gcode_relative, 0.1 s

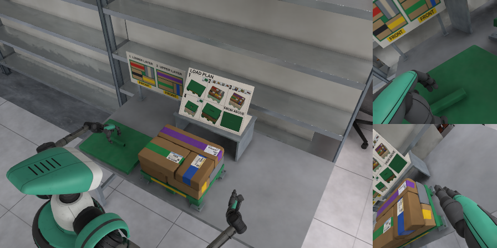R 575 -289 286, -7 96 -28, 86 -9 -51, 30, tips 56 104 74, 27 145 95, 5 153 102, -17 145 98, -40 123 85. L 538 569 84, 11 -14 -98, -97 -24 -7, 60, tips 15 -9 125, 24 -82 126, 6 -85 125, -9 -41 66, -21 -39 60. Base. Camera -120 -862 1643, 48 54 -70, 73 -69 -3

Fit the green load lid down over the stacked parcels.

T1 G91 G1 X0.0 Y0.0 Z0.0 A0.0 B0.0 C0.0 S30.3
T2 G91 G1 X0.3 Y0.5 Z-8.4 A0.0 B0.0 C0.0 S43.0
T2 M100 (thumb) -0.1 -2.5 0.0
T2 M100 (index) 0.0 -1.8 -0.2
T2 M100 (middle) 0.0 3.0 0.0
